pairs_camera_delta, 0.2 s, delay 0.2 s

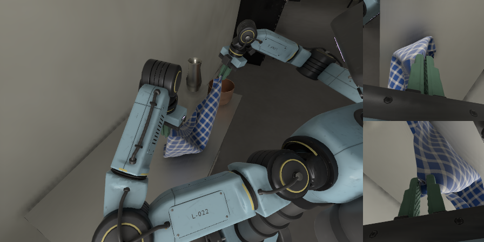R 196 -215 774, -24 56 79, 56 75 -37, 12. L -50 34 511, -5 61 79, -88 -40 25, 2. Camera 743, -1 -68 -73

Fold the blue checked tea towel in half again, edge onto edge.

R: position x=+0 y=-24 z=-17 rotation rx=+2.8 ry=-5.5 rz=-4.6 grip=-5 | L: position x=-15 y=+12 z=-43 rotation rx=+1.7 ry=-0.6 rz=+0.7 grip=-1
